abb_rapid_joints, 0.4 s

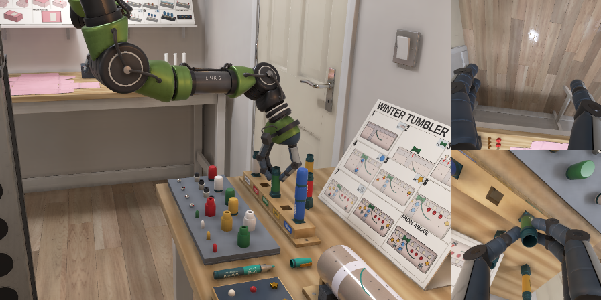R joints -7 7 79 -34 -69 -113, 540 -216 76, -3 3 -100, -61 79 4, 12, tips 0 -14 144, 12 16 146, -12 15 146. L joints 65 31 64 -38 -110 -74, 253 741 198, 0 0 -100, -100 0 0, 126, tips 0 75 145, 12 -74 147, -12 -74 147. Torso joints 802. Base. Camera 22 -1178 519, 34 88 -33, 93 -36 2
T_ROB_R: MoveAbsJ [-7.1,7.3,79.4,-34.2,-69.1,-113.4], vmax, fine, tool0;
T_ROB_R: g_MoveTo 12.4;
T_ROB_R: Set_thumb [0.0,-13.8,144.0];
T_ROB_R: Set_index [11.5,16.1,145.7];
T_ROB_R: Set_middle [-11.5,15.3,145.6];
T_ROB_L: MoveAbsJ [65.0,31.5,63.9,-38.3,-110.1,-73.8], vmax, fine, tool0;
T_ROB_L: g_MoveTo 126.1;
T_ROB_L: Set_thumb [0.0,75.2,145.4];
T_ROB_L: Set_index [11.5,-74.1,146.5];
T_ROB_L: Set_middle [-11.5,-74.1,146.5];
Set_torso [801.8];
Set_base [0.0,0.0,0.0];

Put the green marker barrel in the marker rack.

T_ROB_R: MoveAbsJ [-7.2,7.4,77.8,-34.6,-68.0,-112.4], vmax, fine, tool0;
T_ROB_R: g_MoveTo 0.0;
T_ROB_R: Set_thumb [0.0,-1.6,138.6];
T_ROB_R: Set_index [11.5,4.9,141.6];
T_ROB_R: Set_middle [-11.5,5.0,141.6];
Set_base [0.0,0.1,0.0];
